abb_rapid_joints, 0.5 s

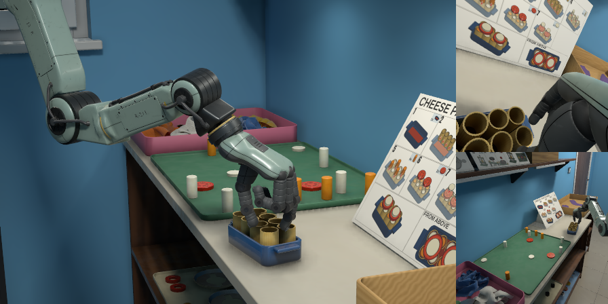R joints 82 17 93 12 -74 -19, 219 -585 83, 0 -1 -100, 46 -89 1, 23, tips 19 27 148, 20 86 150, 8 52 88, -13 48 79. Torso joints 755. Base. Camera -686 -1455 501, 66 71 -23, 73 -68 -2
MoveAbsJ [82.3,16.8,93.1,12.1,-74.4,-19.4], vmax, fine, tool0;
g_MoveTo 22.5;
Set_thumb [19.2,27.3,148.1];
Set_index [19.9,85.5,150.3];
Set_middle [8.3,52.3,87.8];
Set_ring [-13.3,48.5,79.0];
Set_torso [755.0];
Set_base [0.0,0.0,0.0];

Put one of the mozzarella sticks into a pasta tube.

MoveAbsJ [82.5,17.9,95.0,12.9,-77.9,-19.7], vmax, fine, tool0;
g_MoveTo 22.2;
Set_thumb [19.3,27.4,148.1];
Set_index [19.9,85.3,150.3];
Set_middle [8.3,52.3,89.1];
Set_ring [-13.3,48.5,79.5];
